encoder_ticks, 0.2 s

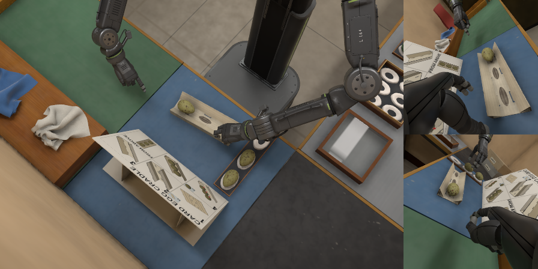R joints 55 34 -84 51 118 -48 -82, 553 -201 92, 0 0 -100, 24 97 0, 0, tips 27 66 79, 24 92 102, 5 34 54, -8 32 49, -18 31 46. L joints 45 48 -79 83 87 -31 -39, 492 194 96, 0 0 -100, -51 86 0, 64, tips 13 -1 105, 20 -77 105, 5 -77 105, -8 -34 56, -18 -33 50. Torso joints 911. Base. Camera 890 391 1419, -24 -20 -95, -64 77 1
2672,2432,1092,2631,3388,1507,1111,0,27,66,79,24,92,102,5,34,54,-8,32,49,-18,31,46,2559,2597,1147,2988,3036,1696,1606,64,13,-1,105,20,-77,105,5,-77,105,-8,-34,56,-18,-33,50,911,0,0,2048

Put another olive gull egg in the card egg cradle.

2672,2432,1092,2631,3388,1507,1111,0,27,66,80,24,92,102,5,33,54,-8,32,49,-18,32,45,2545,2600,1192,2928,3186,1621,1361,64,13,-1,105,20,-78,105,5,-77,105,-8,-34,55,-17,-33,50,911,0,0,2048
